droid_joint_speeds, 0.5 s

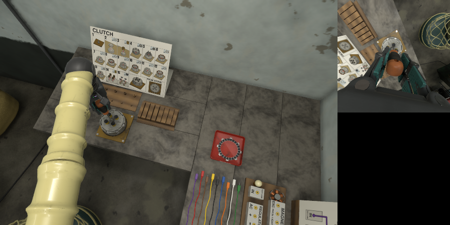R joints 145 23 35 88 -37 -76 -22, 777 -172 279, -2 0 -100, -81 58 2, 31. Torso joints 480. Base. Camera 542 -581 1071, 37 17 -91, 41 -91 0

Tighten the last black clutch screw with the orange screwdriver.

[-0.26, 0.11, 0.45, -0.09, -0.35, -0.21, -1.78, 1.00, 0.001, 0.000, 0.000, 0.000]
